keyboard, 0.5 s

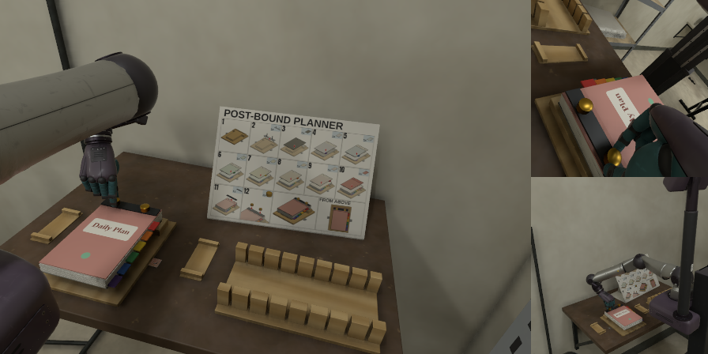R -336 513 668, 1 100 0, 30 0 -95, 7, tips 17 31 125, 15 63 125, 7 45 63, -10 43 56, -22 42 51. Base. Camera 592, 4 53 84, 100 -7 0

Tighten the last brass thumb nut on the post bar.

> s1 e1 z13 thumb -2 -20 3 index -1 17 3 middle 0 -2 4 ring 0 -2 4 little -1 -1 3
